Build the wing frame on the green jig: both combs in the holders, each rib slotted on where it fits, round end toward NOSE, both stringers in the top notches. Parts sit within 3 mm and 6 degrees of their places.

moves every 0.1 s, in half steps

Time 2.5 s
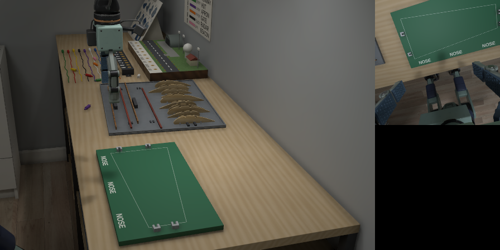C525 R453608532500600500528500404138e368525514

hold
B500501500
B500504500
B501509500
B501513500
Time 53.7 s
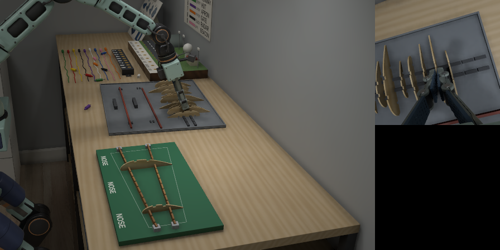C525 R502660644533594508523500403002e404555613

R501474498
R497456492
R493444481
R484446458
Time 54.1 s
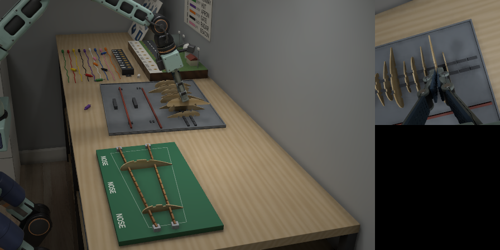C525 R501650641534594508523500403002e401551611

R477454435
R469464418
R466472407499498502500
R466480405
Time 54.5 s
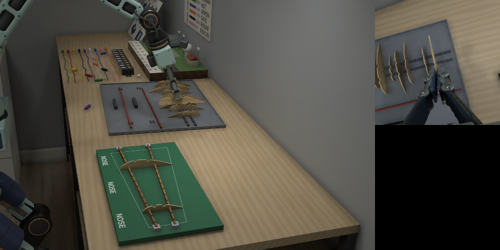C525 R494642623534594509524500403002e393542601

R466482405
R465486405497498501500
R465490405
R465492403499498502500
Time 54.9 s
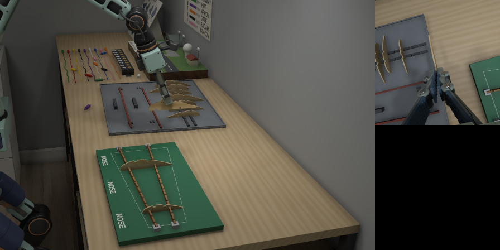C525 R487640602534594508525500403002e386535591

R465494403
R465500403499498502500
R464504402
R465506403499498502500
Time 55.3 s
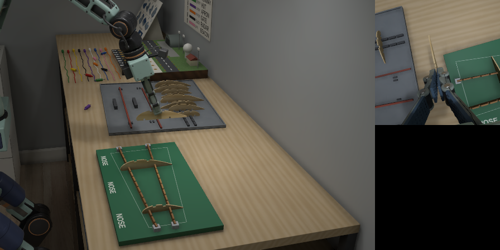C525 R479640581533594509526500403002e380532583

R465510403
R465514403500498500500
R465520405
R470526416
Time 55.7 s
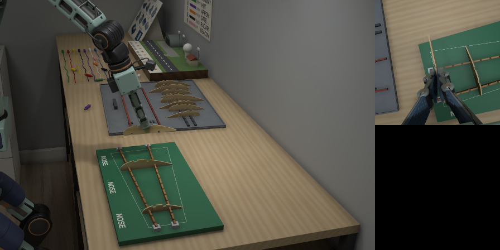C525 R471643560533594510527500404002e377531576

R474534427
R482538448497500501500
R488540468
R493534486
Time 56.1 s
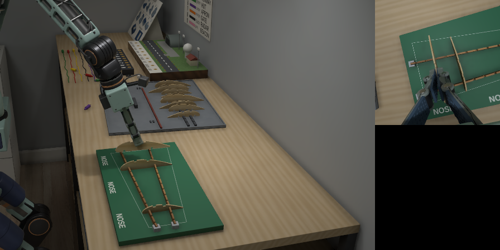C525 R468651550533594509528500404002e379532571

R497526497
R498512499
R500504500
hold
hold
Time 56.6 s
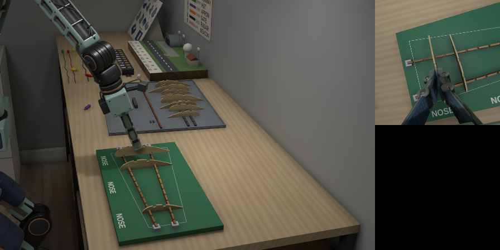C525 R467654550533594509528499404002e381533570

R500504500502498501500
R502506501
R502510501503500499500
R500512500
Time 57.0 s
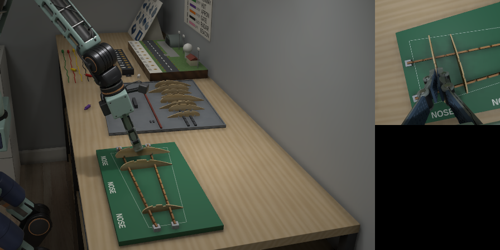C525 R468655550533594510528501404002e382534569

R500514500
R500512500
R500510500
R500508500
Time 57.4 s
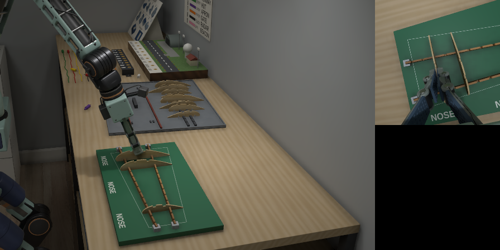C525 R468658550533594510528501404002e383535568

hold
hold
R500502500500500500514
R500502500500500500505
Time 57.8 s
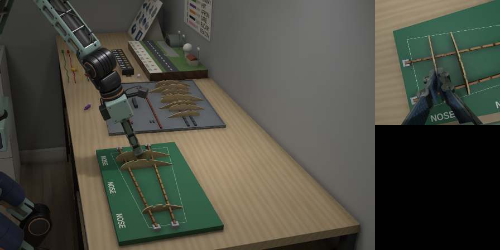C525 R468658550533594510528501404006e383535568

hold
hold
R500492500
R500480500
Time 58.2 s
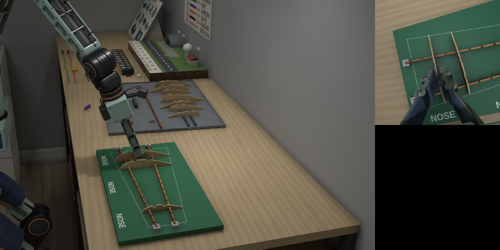C525 R468658550533594510528501404011e383535568

R502466505
R507456519
R514456542
R522470567
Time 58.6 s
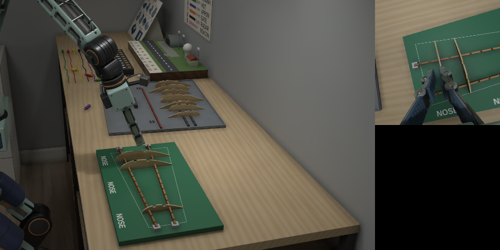C525 R469649554533594510528501404011e379532572

R528482588
R529494595500502500500
R531498600500502500500
R531500600500502500500
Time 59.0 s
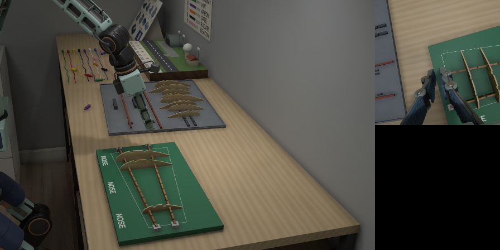C525 R475647574533594510527500404011e381532579

R532500598
R532500598500502500500
R532498598
R531500600500502500500
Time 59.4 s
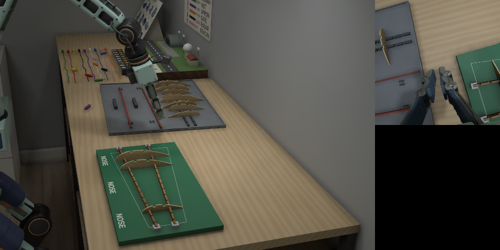C525 R483647596532594509526500403011e385535588

R532500598
R531500600501502498500
R530500597
R531500600501502498500
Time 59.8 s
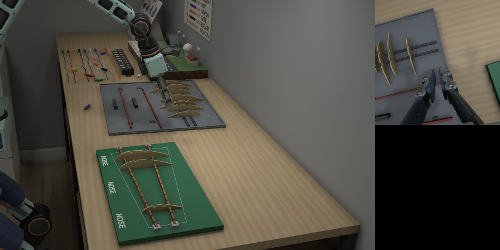C525 R489647617533594508524500403011e390539598

R532500598
R532500598
R530504593500502500500
R528510588
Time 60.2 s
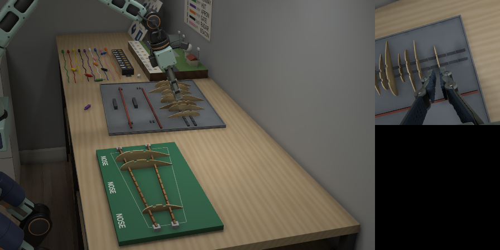C525 R496647638533594507523500403011e396546609

R524518573
R517526554
R509530533
R505526513
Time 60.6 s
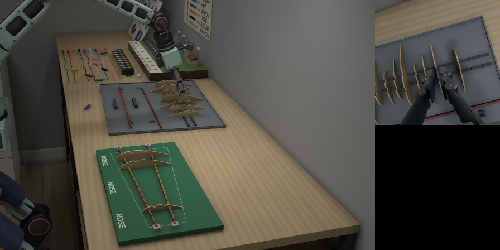C525 R500652651533594507522499403011e401554616

R503516503
R500506500
hold
R500500500
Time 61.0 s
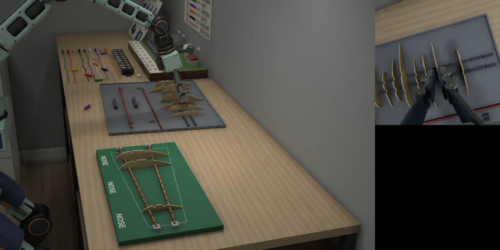C525 R500654651533594507523500403011e402555617

hold
R500506500
R501512498503500499500
R501520498
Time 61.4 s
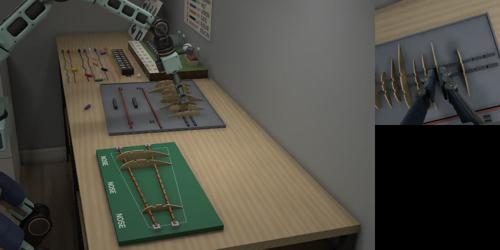C525 R500656651533594508523501403011e402555616

R500524500
R499524502
R500520500
R500512500
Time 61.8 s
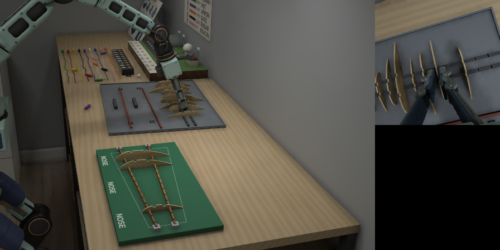C525 R500661651533594508523501403011e403557617

hold
R500500500
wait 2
R500500500500500500489
hold
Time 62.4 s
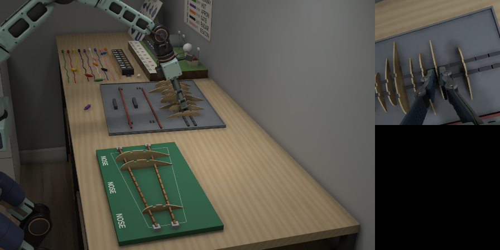C525 R500661651533594509523501403009e403557617

hold
hold
hold
hold
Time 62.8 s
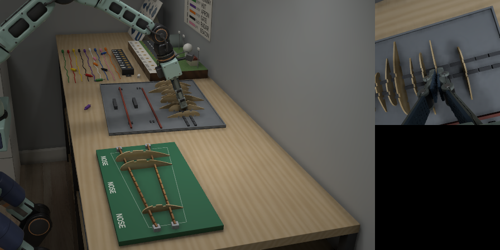C525 R500661651533594508523501403002e403557617

R500492500
R500480500
R498462495
R498448486
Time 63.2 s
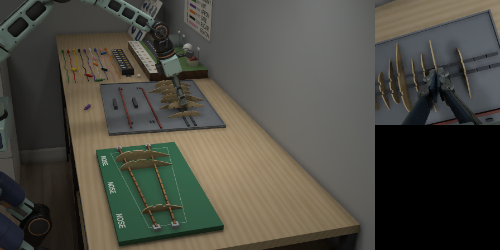C525 R500657651534594509523501403002e402555616

R493444462
R488452435
R484462416e473458459
R481470403
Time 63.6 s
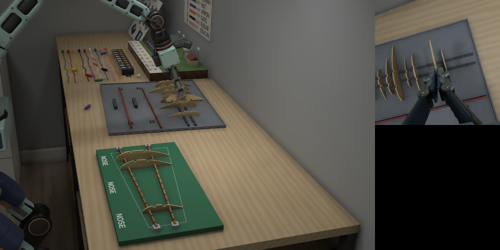C525 R498646638534594509523501403002e397547609

R479478398499498502500
R481482397
R481484397
R480486394
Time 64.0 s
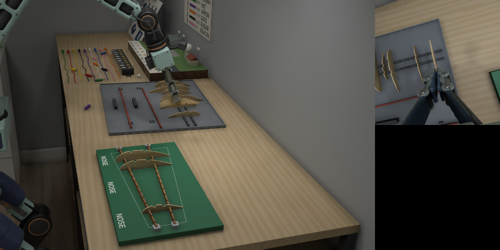C525 R493642616534594509524501403002e391539597

R479490396499498502500
R479492393
R479492396
R479494396498498499500
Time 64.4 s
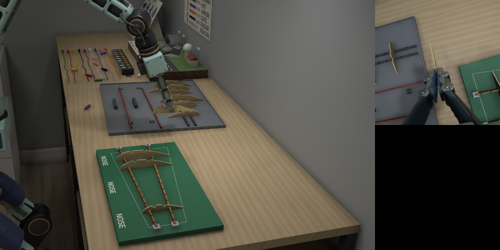C525 R489640593533594509525501403002e387535587

R479498393
R479502393
R480504394499498502500
R482506395
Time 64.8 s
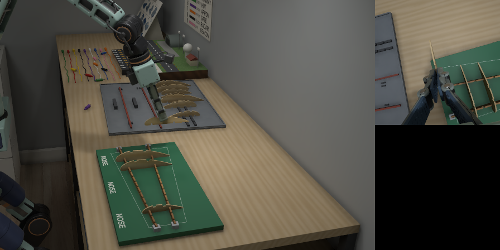C525 R484640570533594509526500404002e384534578

R480508394
R480510394
R479514396
R479516396497498501500
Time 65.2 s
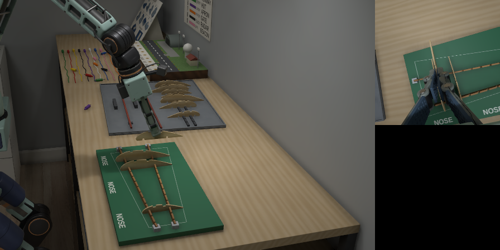C525 R480642547533594510527501404002e385535570

R480520399
R484526411
R487536428
R491542452
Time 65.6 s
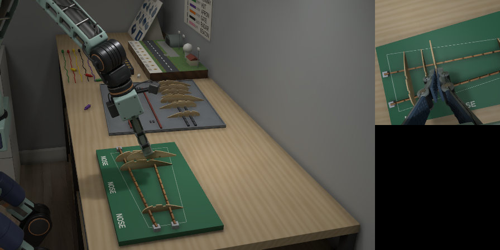C525 R476648528532594509528500404002e388539561

R494540471
R496530489
R498520499
hold
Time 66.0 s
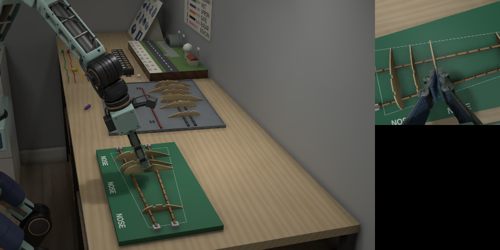C525 R475655524532594509528500404002e390541557

hold
hold
hold
R502502501503498499500
R502506501
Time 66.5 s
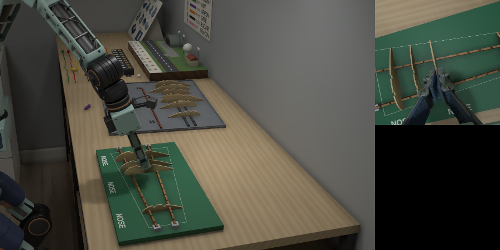C525 R475655524532594509528500404002e390541557

R501510498
R500512500
R500514500
R500514500
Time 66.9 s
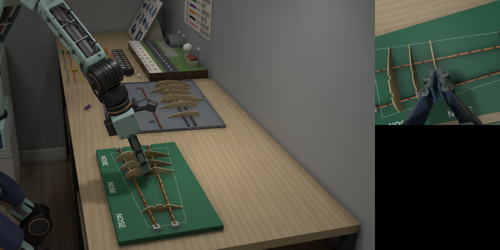C525 R475658524533594510529500404002e391542556

R500510500
R500506500
R500504500
hold
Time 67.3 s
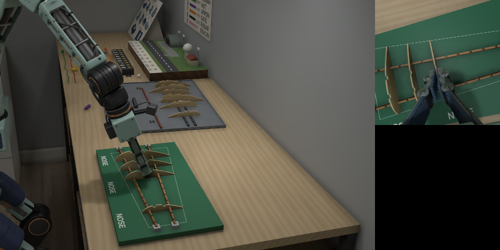C525 R475659524533594510528500404002e392543555

hold
R500502500500500500514
R500502500500500500505
R500500500
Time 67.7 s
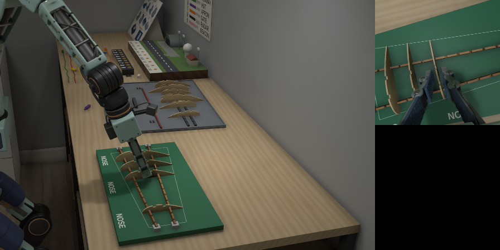C525 R475660524532594510528500404016e392543555

hold
hold
hold
R500492500
R500480500
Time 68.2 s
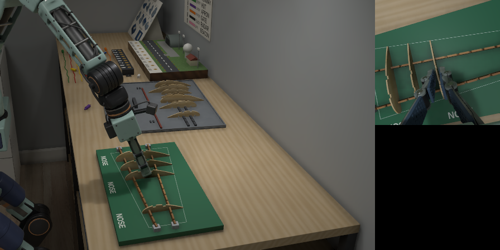C525 R475658524533594510528500404011e392543556

R501464507
R503454523
R509454548
R513470577
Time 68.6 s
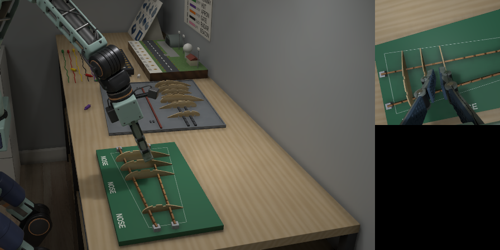C525 R476649531533594510528500404011e388539560

R518482596500502500500
R517492602
R517496607
R517498607
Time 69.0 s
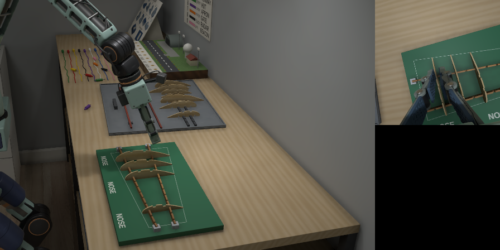C525 R480648554533594509527500404011e387536570

R519498608502502501500
R519498608
R520498606500502500500
R517498607
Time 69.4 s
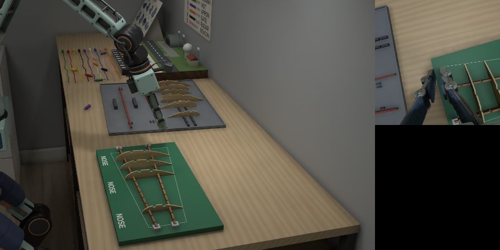C525 R485647577533594509526500403011e387535580

R517496607
R519496608500502500500e507508552
R519498608e510510555
R519498608
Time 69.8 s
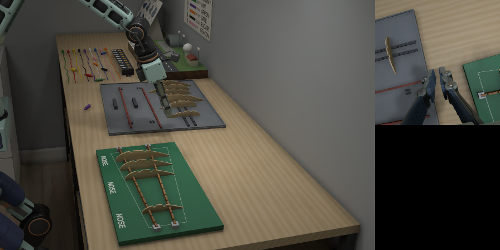C525 R488647598533594508525500403011e389537591

R519498603501502498500
R518498609
R518498605
R519498603
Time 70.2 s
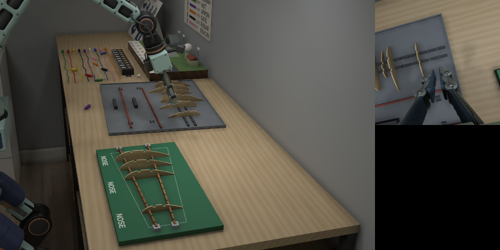C525 R493646624533594508524500403011e392541601

R518498605502502501500
R517498607
R518502605501502498500
R517508593
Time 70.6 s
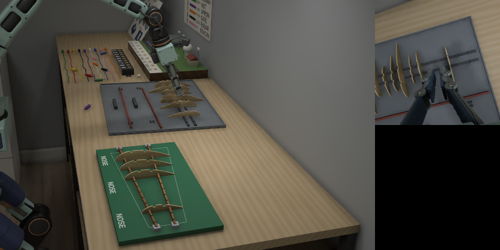C525 R497646646533594508522500403011e396547613

R513516581
R510526560
R507530536
R503526517
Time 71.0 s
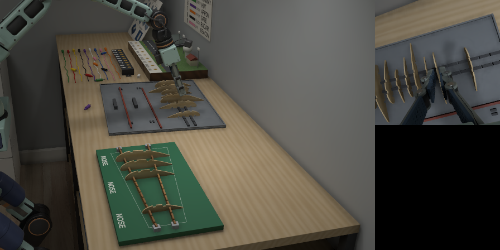C525 R499652658533594508522500402011e399555621

R500518504
hold
R500502500
hold
hold
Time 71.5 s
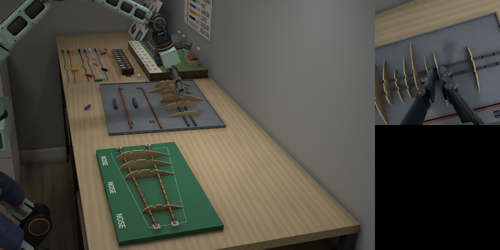C525 R499653658534594508522500403011e400555621

R500510500
R500520500
R500528500
R500528500
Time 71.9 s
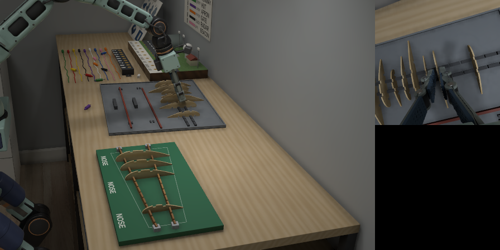C525 R499658658534594508522500403011e401557622

R500526500
R500520500
hold
hold
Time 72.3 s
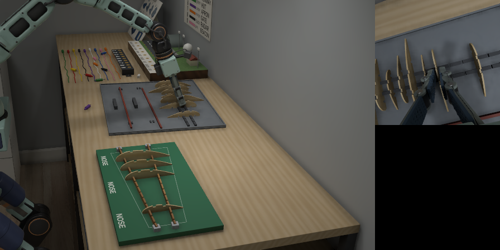C525 R499661658534594508522500403011e402558622

hold
R500500500500500500489
hold
hold
hold
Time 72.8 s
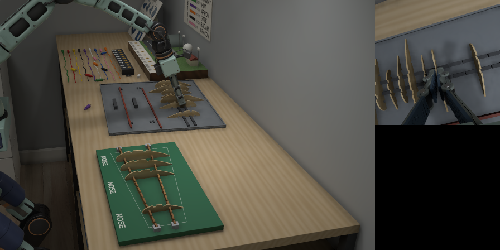C525 R499661658534594508522500403002e402558622

hold
hold
R500492500
R500480500
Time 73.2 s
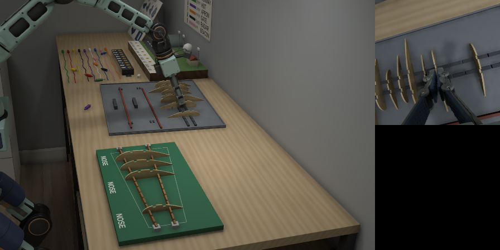C525 R499660658534594508522500403002e401558622

R500462496
R499446488501502503500
R495442467502512505500
R491452439507526510500
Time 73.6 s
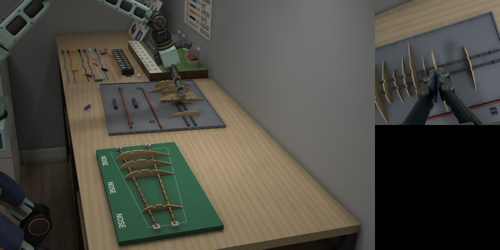C525 R498650655532594508519502402002e399554619

R486466415509540513500
R482478399512552517500
R480488399512558517500
R481492403511562518500
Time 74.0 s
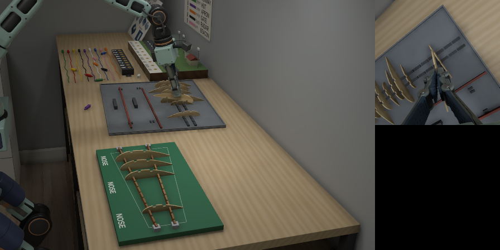C525 R494645635525597506483511402002e397548612

R483492407509564519500
R485496414507564519500
R486496416505564518500
R486496421503564517500
